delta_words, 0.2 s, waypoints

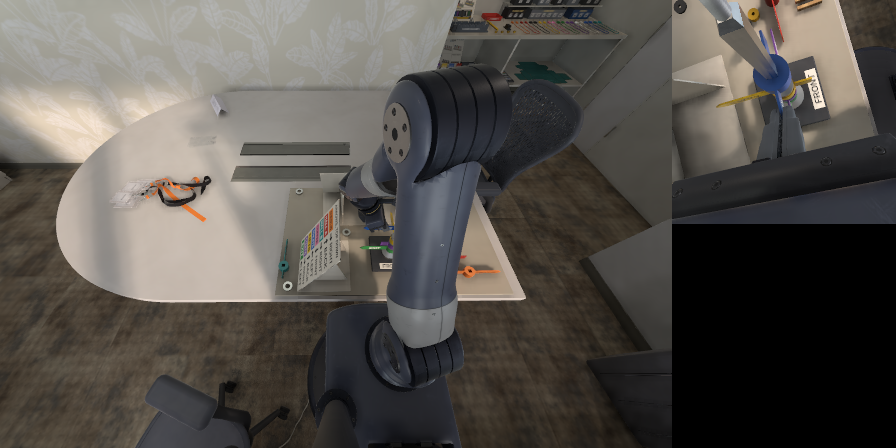R 159 607 397, 49 87 0, 1 0 -100, 2. Base. Head 0 56. Camera 818, 0 83 56, 100 0 0

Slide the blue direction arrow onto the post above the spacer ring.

R left 1 down 5 near 1 tipaway 0 close 2
